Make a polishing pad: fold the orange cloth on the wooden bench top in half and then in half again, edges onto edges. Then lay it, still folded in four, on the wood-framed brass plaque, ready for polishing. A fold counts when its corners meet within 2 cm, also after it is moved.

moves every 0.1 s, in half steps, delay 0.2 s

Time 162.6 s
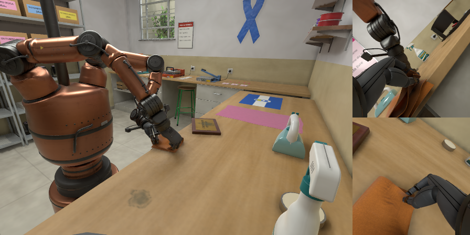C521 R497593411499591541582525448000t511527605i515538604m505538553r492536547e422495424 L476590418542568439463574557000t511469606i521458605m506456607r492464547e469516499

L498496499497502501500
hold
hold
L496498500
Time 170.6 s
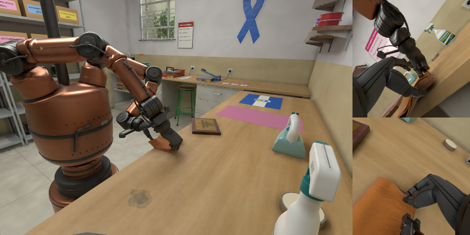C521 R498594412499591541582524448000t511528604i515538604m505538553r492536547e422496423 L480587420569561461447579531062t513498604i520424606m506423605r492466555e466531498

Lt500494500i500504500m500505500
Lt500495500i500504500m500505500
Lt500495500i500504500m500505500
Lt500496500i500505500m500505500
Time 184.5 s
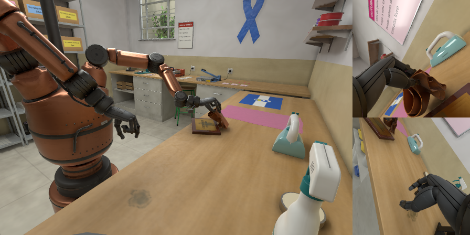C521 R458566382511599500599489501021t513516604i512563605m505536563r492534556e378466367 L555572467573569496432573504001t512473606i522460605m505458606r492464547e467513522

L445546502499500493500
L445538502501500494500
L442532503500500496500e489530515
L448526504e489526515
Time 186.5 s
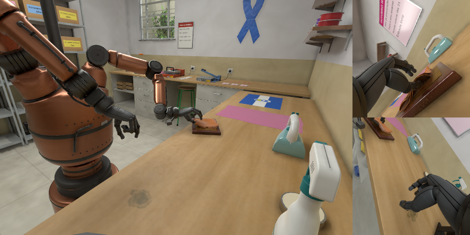C521 R458566382511599500599489501021t513516604i512563605m505536563r492534556e378466368 L529584468578563496437578504022t512478604i520443605m505443605r492466555e463525528

L466498503
L467494501
L469492502
L472490503
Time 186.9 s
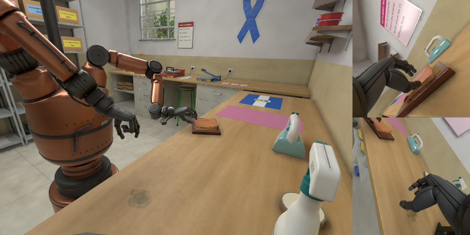C521 R458566382511599500599489501021t513516604i512563605m505536563r492534556e378466368 L522584469578563496437578504021t512478604i520443605m505443605r492466555e462525530

L477490503e494502513
hold
hold
L500498500
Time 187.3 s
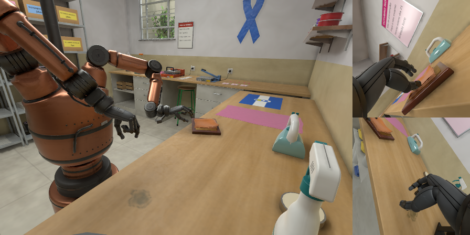C521 R458566382511599500599489501021t513516604i512563605m505536563r492534556e378466368 L516582470578563496437578504021t512478604i520444605m505443605r492466555e461524532

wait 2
Lt513496500i501490501m500496502r500500501
Lt533480493i502467498m500481504r499500515
Lt542464481i502453489m500453498r497481539
Lt531452468i501449477m499442487r495438540
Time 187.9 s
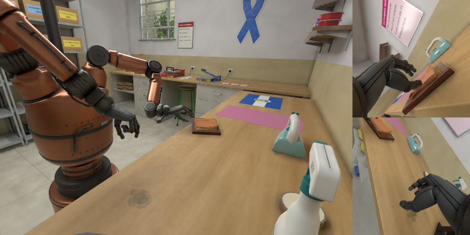C521 R458566382511599500599489501021t513516604i512563605m505536563r492534556e378466368 L516582470578563496437578504023t519476605i521438606m505441606r492466556e461524533

Lt504450462i500470482m498453482r494415513
Lt490465473i500485489m498475485r496430489
Lt491483486i500494494m499490492r499473488
Lt494496499i501499500m500501501r500496496
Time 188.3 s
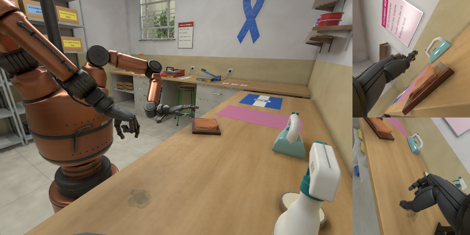C521 R458566382511599500599489501021t513516604i512563605m505536563r492534556e378466368 L516582470578563496437578504032t559431576i522387589m505385598r487414602e461524533

Lt497506508i501508507m500541515r501524513
Lt491512513i502519514m500581498r504565506
Lt484517514i501521514m501581464r506581473
Lt482514509i501515509m502550451r505560453
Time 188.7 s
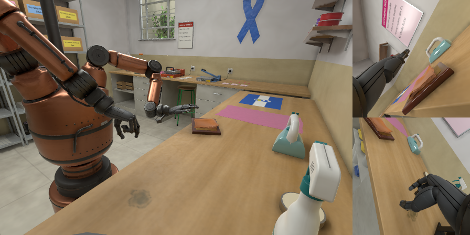C521 R458566382511599500599489501021t513516604i512563605m505536563r492534556e378466368 L516582470578563496437578504017t548415566i523384587m504385598r486389591e461524533

Lt487509505i500509505r502522455
Lt494505501i500505502
Lt499502500i500503501m500500494r500499493
L503498499501500503500t500502500m500499496r500500497
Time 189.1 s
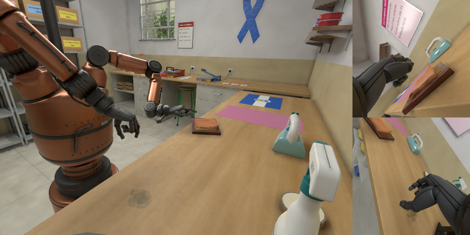C521 R458566382511599500599489501021t513516604i512563605m505536563r492534556e378466368 L516582470578563496437578504000t528432580i524406601m505467559r491469554e461524533

L521488496505498519500
L544476495508496536500t500501500r500500499
L556472491511494544500
L560476491513494547500
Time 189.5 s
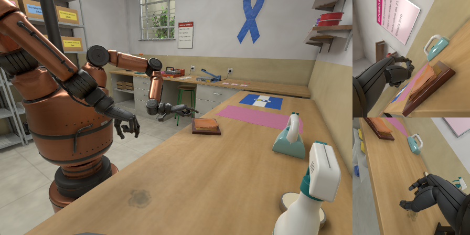C521 R458566382511599500599489501021t513516604i512563605m505536563r492534556e378466368 L520581469571571498430571505000t528434580i524408602m505466554r491469549e462521533

L556484491513496547500
L551492494513498547500e511452470
L554498495513498547500
L559502495513498545500
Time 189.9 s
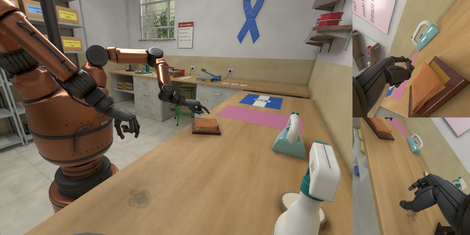C521 R458566382511599500599489501021t513516604i512563605m505536563r492534556e378466368 L531577468542590508409542508000t528434579i524408602m505466554r491469549e465505528

L555504493515498546500
L547506492512500542500
L535524495507500529500
L524542500504500515500
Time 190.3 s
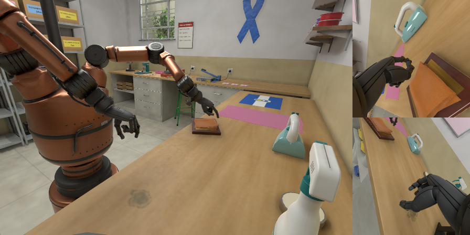C521 R458566382511599500599489501021t513516604i512563605m505536563r492534556e378466368 L543578467509598518401508509000t528434579i524408602m505466554r491469549e468499516

L511544500
L502536501
L497520501500500500500
hold
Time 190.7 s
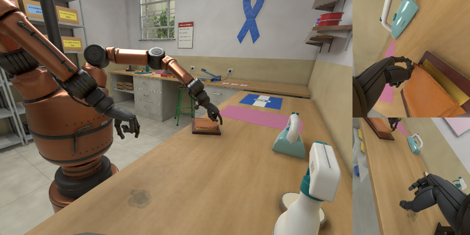C521 R458566382511599500599489501021t513516604i512563605m505536563r492534556e378466368 L547587466499598521401497509000t528434579i524408602m505466554r491469549e470506506

hold
L500500500
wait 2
L493498501
L487500501
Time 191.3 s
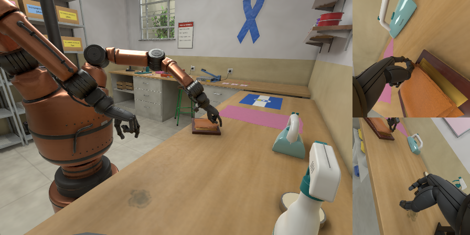C521 R458566382511599500599489501021t513516604i512563605m505536563r492534556e378466368 L547588466499598521401497509000t528434579i524408602m505466554r491469549e470508506

L487500501e500500511
L489500500
L489500500
L490500498
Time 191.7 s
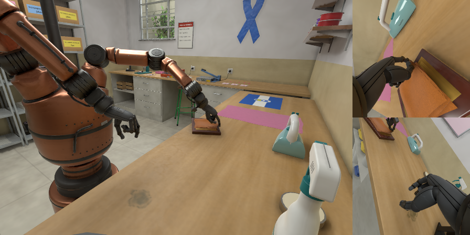C521 R458566382511599500599489501021t513516604i512563605m505536563r492534556e378466368 L545588466499598521401497509000t528434579i524408602m505466554r491469549e470508507

L494500499
hold
hold
hold
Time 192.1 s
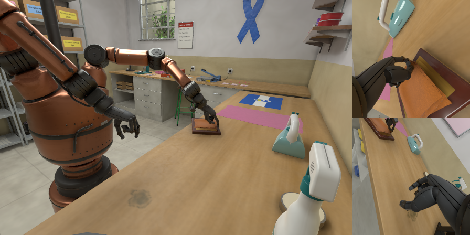C521 R458566382511599500599489501021t513516604i512563605m505536563r492534556e378466368 L543589466499598521400497509000t528434579i524408602m505466554r491469549e470507508

L504498500
L511498500
L515498500
L514494502
L511488500
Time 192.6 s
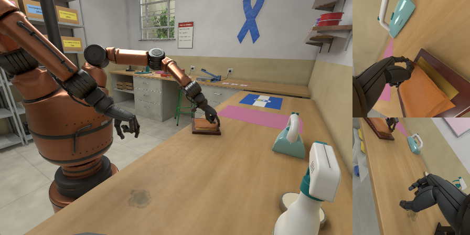C521 R458566382511599500599489501021t513516604i512563605m505536563r492534556e378466368 L545588466499598521400497509000t528434579i524408602m505466554r491469549e470507508

L509482499
L504486500
hold
hold
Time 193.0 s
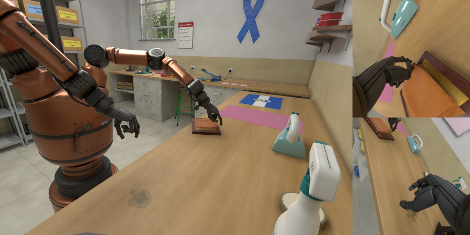C521 R458566382511599500599489501021t513516604i512563605m505536563r492534556e378466368 L547586466499598521401497510000t528434579i524408602m505466554r491469549e470507506

L497472501
L488444502
L470432504
L451432507498500499500e488438547
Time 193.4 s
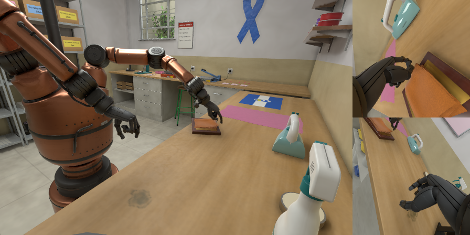C521 R458566382511599500599489501021t513516604i512563605m505536563r492534556e378466368 L547581466499598521400497509000t528434579i524408602m505466554r491469549e470505507

L433440508492504492500e481436564
L419456511488508486500e473438573
L411464514489508484500e468444569
L408468512488508486500
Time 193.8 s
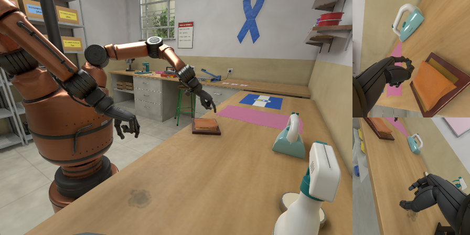C521 R458566382511599500599489501021t513516604i512563605m505536563r492534556e378466368 L537569467502598518401500511000t528434579i524408602m505466554r491469549e467491517

L408470511488508488500
L410470511490508489500e463462550
L419472511491506490500e468472543
L435478509493506491500
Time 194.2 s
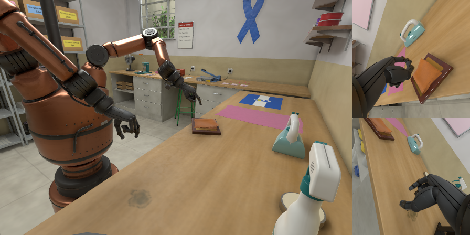C521 R458566382511599500599489501021t513516604i512563605m505536563r492534556e378466368 L516561470516598508402514517000t528434579i524408602m505466554r491469549e460480531

L463488504
hold
L500500500500500500500
L500500500
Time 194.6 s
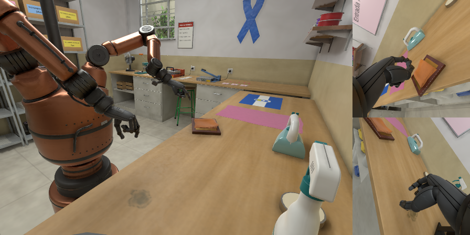C521 R458566382511599500599489501021t513516604i512563605m505536563r492534556e378466368 L504557471522598503404521519000t528434579i524408602m505466554r491469549e454475538

hold
hold
hold
hold
